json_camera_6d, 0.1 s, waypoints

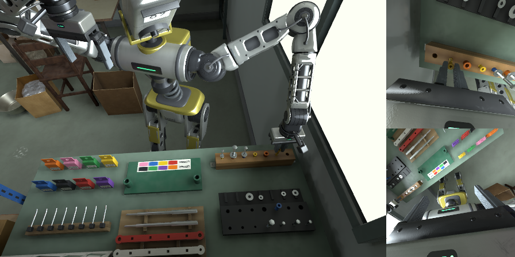R -276 -182 572, 6 59 81, -94 -23 24, 110. L 350 82 872, 6 59 80, -100 8 2, 15. Base. Camera 881, -6 -59 -81
{"right": {"position": [-0.276, -0.182, 0.572], "rotation": [-0.332, 0.775, -0.538, -0.941, -0.233, 0.245], "gripper": 0.110}, "left": {"position": [0.350, 0.082, 0.872], "rotation": [0.050, 0.803, -0.593, -0.997, 0.078, 0.021], "gripper": 0.015}, "base": [0.000, 0.000, 0.000]}

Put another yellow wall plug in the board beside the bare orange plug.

{"right": {"position": [-0.277, -0.182, 0.573], "rotation": [-0.332, 0.775, -0.538, -0.941, -0.234, 0.244], "gripper": 0.110}, "left": {"position": [0.350, 0.086, 0.877], "rotation": [0.041, 0.804, -0.593, -0.997, 0.070, 0.027], "gripper": 0.000}, "base": [0.000, 0.000, -0.001]}
